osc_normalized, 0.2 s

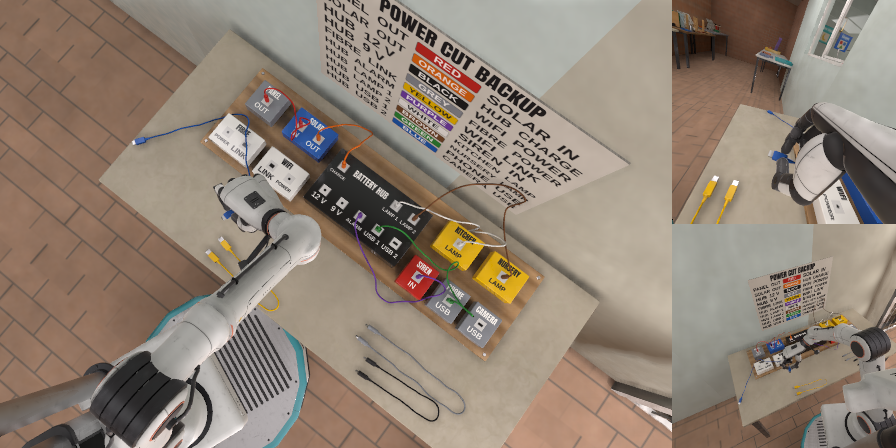R 408 355 138, -32 19 -93, -6 97 22, 1, tips 24 50 155, 26 81 157, 9 64 89, -14 62 79, -31 60 72. Base. Camera 529 49 1277, 7 13 -99, 86 -51 0

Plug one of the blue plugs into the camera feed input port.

[0.120, -0.227, 0.008, 0.061, -0.046, -0.067, 1.00, 0.000, 0.000, 0.000, 0.000, 0.000, 0.000, 0.000, 0.000, 0.000, 0.000, 0.000, 0.000, 0.000, 0.000, 0.000, 0.000, 0.000, 0.000]
